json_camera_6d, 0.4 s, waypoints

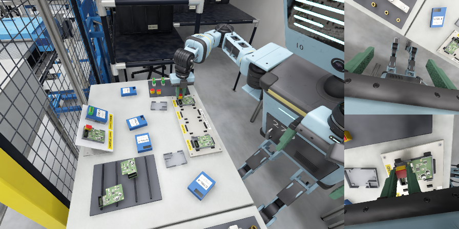R 42 -102 919, -5 69 73, 98 -12 18, 20. L 280 109 369, -3 71 70, -49 -62 61, 110. Base. Camera 624, 3 -71 -70
{"right": {"position": [0.042, -0.102, 0.919], "rotation": [-0.215, -0.717, 0.663, 0.976, -0.125, 0.181], "gripper": 0.020}, "left": {"position": [0.280, 0.109, 0.369], "rotation": [-0.872, 0.322, -0.369, -0.488, -0.624, 0.610], "gripper": 0.110}, "base": [0.000, 0.000, 0.000]}

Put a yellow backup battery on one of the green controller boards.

{"right": {"position": [0.042, -0.094, 0.928], "rotation": [-0.215, -0.710, 0.671, 0.976, -0.128, 0.177], "gripper": 0.011}, "left": {"position": [0.280, 0.109, 0.369], "rotation": [-0.872, 0.322, -0.369, -0.488, -0.624, 0.610], "gripper": 0.110}, "base": [0.000, 0.000, 0.000]}
